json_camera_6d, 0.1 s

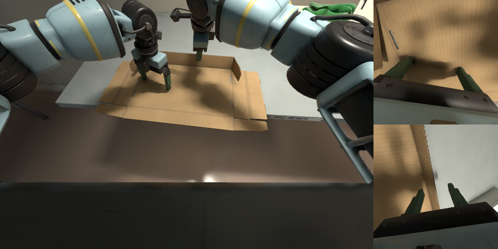R 50 -298 530, 3 8 100, 6 -99 8, 60. L -123 -171 527, 0 50 87, 86 44 -25, 110. Base. Head 0 60. Camera 388, 0 -50 -87
{"right": {"position": [0.050, -0.298, 0.530], "rotation": [-0.998, -0.057, 0.032, 0.059, -0.995, 0.081], "gripper": 0.060}, "left": {"position": [-0.123, -0.171, 0.527], "rotation": [0.505, -0.750, 0.427, 0.863, 0.438, -0.251], "gripper": 0.110}, "base": [0.000, 0.000, 0.000], "head": [0.002, 1.052]}

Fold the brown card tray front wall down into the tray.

{"right": {"position": [0.049, -0.302, 0.524], "rotation": [-0.998, -0.057, 0.032, 0.060, -0.995, 0.083], "gripper": 0.060}, "left": {"position": [-0.123, -0.168, 0.535], "rotation": [0.505, -0.749, 0.428, 0.863, 0.438, -0.251], "gripper": 0.110}, "base": [0.000, 0.000, 0.000], "head": [0.001, 1.052]}
